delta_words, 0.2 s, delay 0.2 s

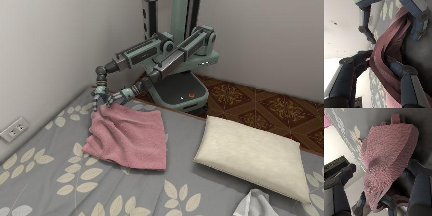R -346 711 646, 10 53 -84, 32 78 53, 100, tips 0 -59 146, 12 58 146, -12 58 147. L -283 661 637, -81 27 -52, 23 96 15, 13, tips 0 16 146, 12 -15 147, -12 -14 146. Camera 775, 1 73 69, 100 -1 0

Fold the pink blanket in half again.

R left 5 near 27 cw 2 tipright 2 open 2t500500500i500501500m500501500 L right 0 close 3t500498500i500501500m500501500
